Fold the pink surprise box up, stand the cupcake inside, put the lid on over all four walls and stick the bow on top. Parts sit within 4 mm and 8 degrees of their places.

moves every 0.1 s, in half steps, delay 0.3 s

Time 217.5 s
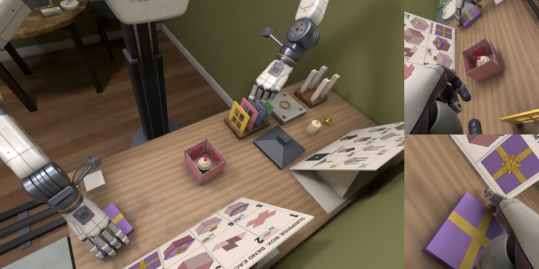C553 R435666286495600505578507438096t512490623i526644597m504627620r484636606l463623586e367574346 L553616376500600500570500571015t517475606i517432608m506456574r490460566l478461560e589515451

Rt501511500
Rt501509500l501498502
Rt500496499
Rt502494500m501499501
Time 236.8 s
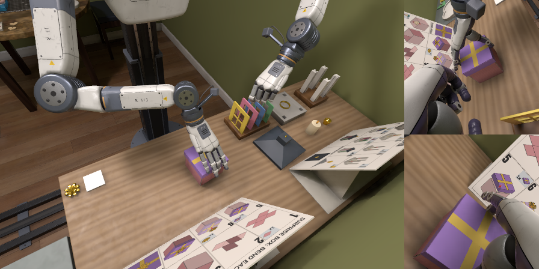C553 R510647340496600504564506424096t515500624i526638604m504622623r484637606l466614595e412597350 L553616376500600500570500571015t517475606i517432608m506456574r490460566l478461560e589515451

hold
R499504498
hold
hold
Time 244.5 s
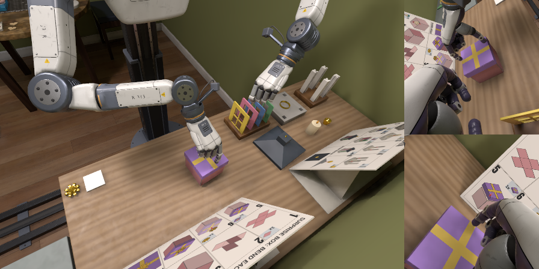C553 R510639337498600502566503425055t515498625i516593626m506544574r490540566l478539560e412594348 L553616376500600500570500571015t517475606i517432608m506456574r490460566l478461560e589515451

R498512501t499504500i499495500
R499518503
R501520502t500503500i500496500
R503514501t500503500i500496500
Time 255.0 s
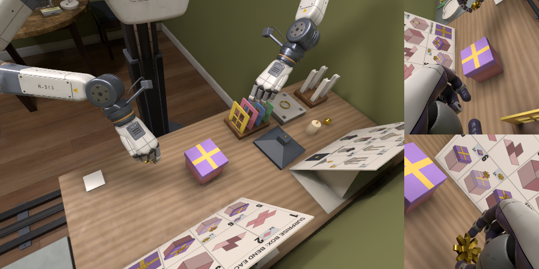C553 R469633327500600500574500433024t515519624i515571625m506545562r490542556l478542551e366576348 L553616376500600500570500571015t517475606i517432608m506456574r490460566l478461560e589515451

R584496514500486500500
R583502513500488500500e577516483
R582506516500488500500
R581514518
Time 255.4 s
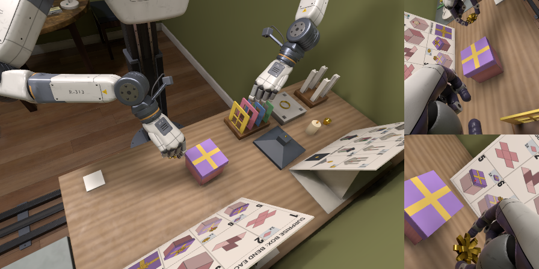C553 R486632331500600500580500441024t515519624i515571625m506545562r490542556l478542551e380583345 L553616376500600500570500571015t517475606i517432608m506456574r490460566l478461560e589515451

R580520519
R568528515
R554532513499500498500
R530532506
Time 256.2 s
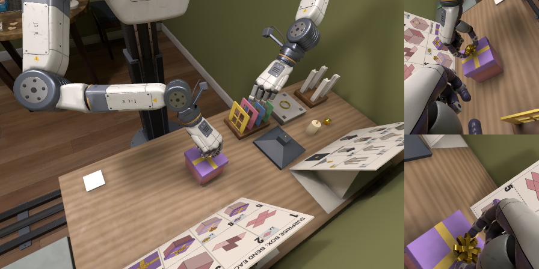C553 R511639336500600500584500446024t515519624i515571625m506545562r490542556l478542551e407591345 L553616376500600500570500571015t517475606i517432608m506456574r490460566l478461560e589515451

hold
hold
R498504501t502517497i502483496r500501499
R497506499t502522495i503478494
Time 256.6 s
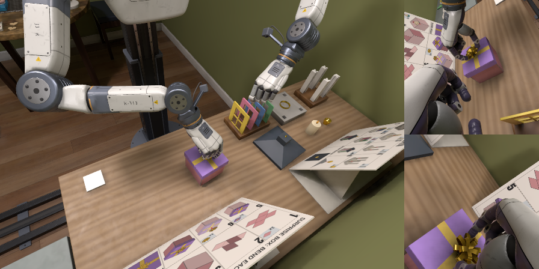C553 R512641337500600500584500446024t515519624i515571625m506545562r490542556l478542551e407592345 L553616376500600500570500571015t517475606i517432608m506456574r490460566l478461560e589515451

R497510499t502523495
R499510498t502524494i503477493
R500510500i502477493
R500508500
R500508500
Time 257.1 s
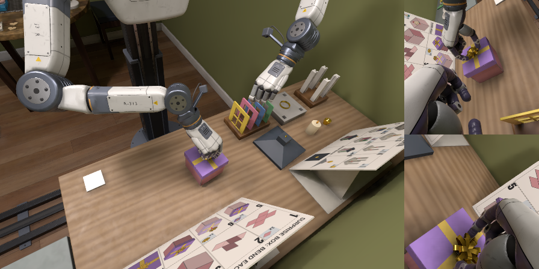C553 R511642337500600500584500446023t515519624i516571625m506545562r490543556l478542551e407592346 L553616376500600500570500571015t517475606i517432608m506456574r490460566l478461560e589515451

R500508500
R498506501
hold
hold
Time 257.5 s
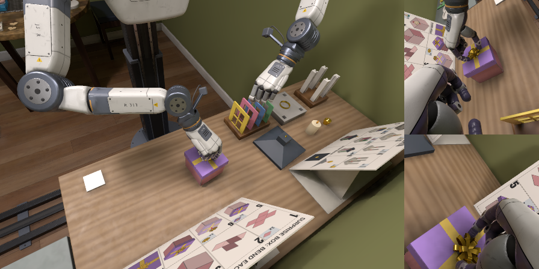C553 R511644337500600500584500446023t515520624i515571625m506545562r490543556l478542551e407593346 L553616376500600500570500571015t517475606i517432608m506456574r490460566l478461560e589515451

hold
hold
hold
hold
R498504501
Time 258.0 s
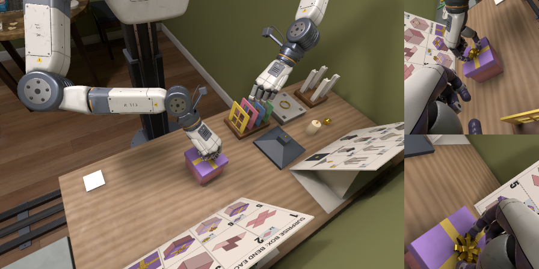C553 R511644337500600500584499446023t515520624i515571625m506545562r490543556l478542551e407593346 L553616376500600500570500571015t517475606i517432608m506456574r490460566l478461560e589515451

R498500501
R497498499
R497496499
R499496498
R500496500
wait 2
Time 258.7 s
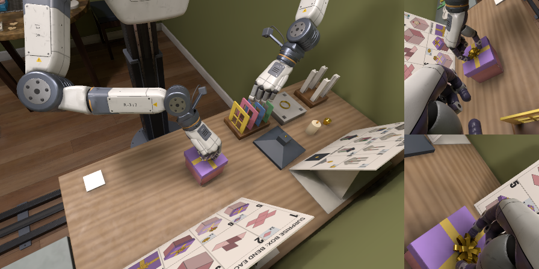C553 R511643337500600500584500446023t515520624i515571625m506545562r490543556l478542551e407593346 L553616376500600500570500571015t517475606i517432608m506456574r490460566l478461560e589515451

R500498500
hold
hold
hold
R500504500
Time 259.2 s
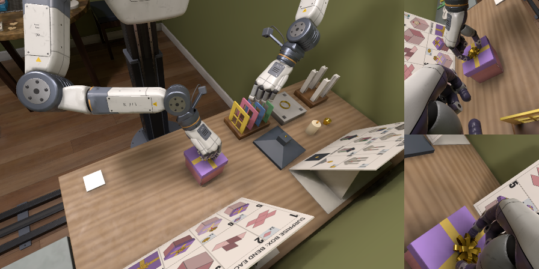C553 R511643337500600500584500446023t515520624i515571625m506545562r490543556l478542551e407593346 L553616376500600500570500571015t517475606i517432608m506456574r490460566l478461560e589515451

R499506498
R499510498
R499508498
R500510500
R500512500
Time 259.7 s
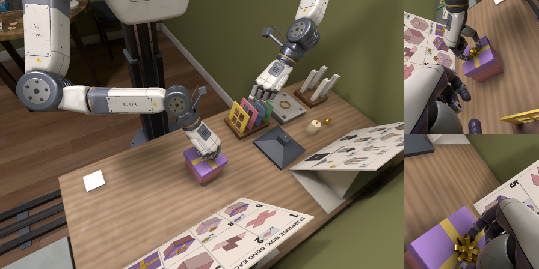C553 R511643337500600500584500446023t515520624i515571625m506545562r490543556l478542551e406593346 L553616376500600500570500571015t517475606i517432608m506456574r490460566l478461560e589515451

hold
hold
R499512498
hold
R499506498
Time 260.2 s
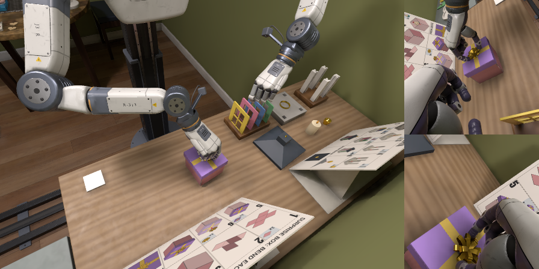C553 R511644337501600500584499446023t515520624i515571625m506545562r490543556l478542551e407593346 L553615376500600500570500571015t517475606i517432608m506456574r490460566l478461560e589515451

R500502500
R500502500
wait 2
Rt502518497i502482496
Rt501506499i501494499
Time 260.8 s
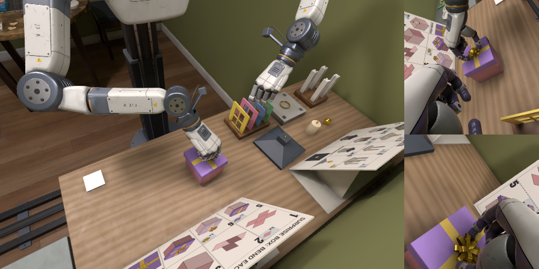C553 R511644336500600500584500446023t515520624i515571625m506545562r490543556l478542551e407593346 L553616376500600500570500571015t517475606i517432608m506456574r490460566l478461560e589515451

Rt500499500i500501500
Rt500497500i500503500
Rt500495500i500505500
Rt500486500i500516500m500499505r500498504l501498503
Rt500489500i500518500m500499506r500499504l500499503
Rt500494500i500516499m500501507r500498507l500499504
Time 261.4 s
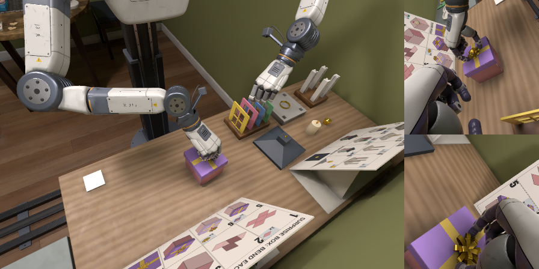C553 R511644337500600500584500446027t515517624i515573625m506545562r490543556l478542551e407593346 L553616376500600500570500571015t517475606i517432608m506456574r490460566l478461560e589515451

Ri500509499m500500506
Ri500502499m500500505r500500504
Rt501501500i500495500r500500502l500500502
Rt501502500i500494501m500500502r500500502
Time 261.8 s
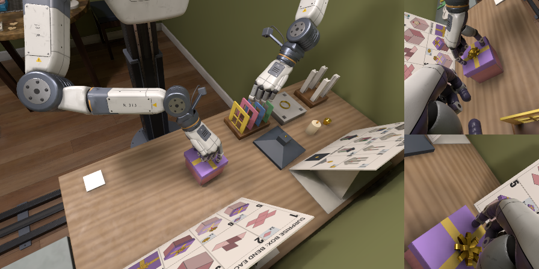C553 R511644337500600500584500446047t515506624i515592625m506544570r490540562l478541555e406593346 L553616376500600500570500571015t517475606i517432608m506456574r490460566l478461560e589515451

R500500500i500495501
Rl501499503
Rr500500501
hold
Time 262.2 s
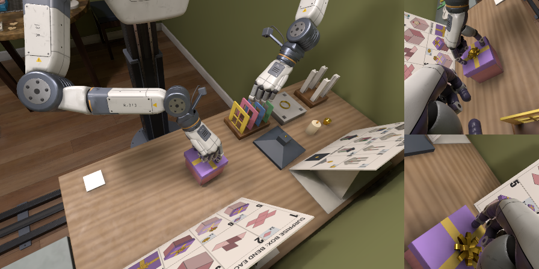C553 R511644337500600500584500446045t515506624i515589625m506544574r490540565l478540557e407593346 L553616376500600500570500571015t517475606i517432608m506456574r490460566l478461560e589515451

R500492500t500487500i500512500
R500474500t500481499i500519498
R500460500i500518496e501482483
R498458501i500507498
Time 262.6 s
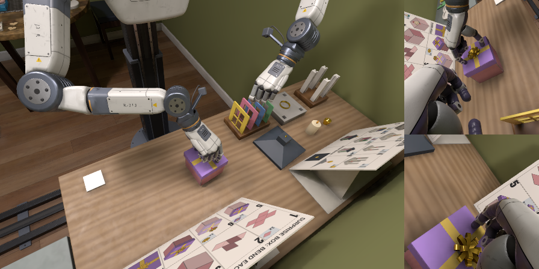C553 R511644337500600500584500446044t516506624i515588626m506544574r490540566l479539560e406593346 L553616376500600500570500571015t517475606i517432608m506456574r490460566l478461560e589515451

R490456499i501500500
R478446500i501500500
R460440500500502500500i500499500
R442438500500506500500
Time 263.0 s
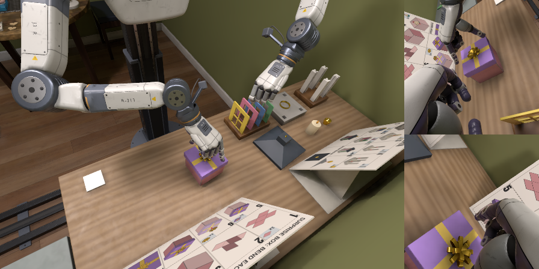C553 R510637337500600500584500446072t515488623i515606624m506544574r490540566l479539560e406591344 L553616376500600500570500571015t517475606i517432608m506456574r490460566l478461560e589515451

R428444497501510502500
R422454494501512502500i500501500
R417464494501512502500
R415470494500514500500
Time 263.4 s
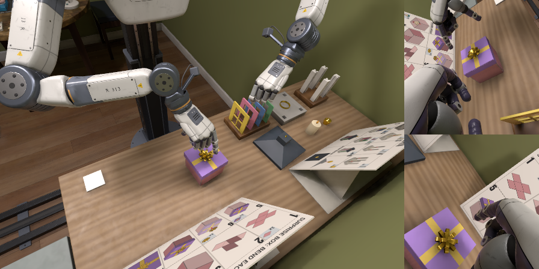C553 R502625336500600499583499444071t515488623i515605624m506544574r490540566l479539560e400587342 L553616376500600500570500571015t517475606i517432608m506456574r490460566l478461560e589515451

R415476494500514500500e419466508
R415482494500514500500
R412486493501512502500
R410490494501512502500
